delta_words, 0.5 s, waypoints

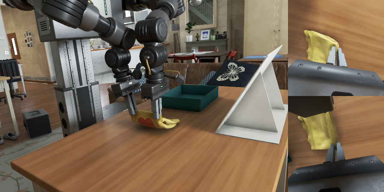R -64 261 816, 17 98 -6, -57 5 -82, 7. L 24 262 754, -2 100 6, -58 4 -82, 7. Base. Camera 338, -2 24 97, 100 8 0

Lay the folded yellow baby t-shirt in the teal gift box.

R right 20 up 138 away 24 tipnear 2 ccw 14 tipleft 2 close 2 L right 33 up 137 away 46 tipnear 1 ccw 14 tipleft 2 close 2 B500500500
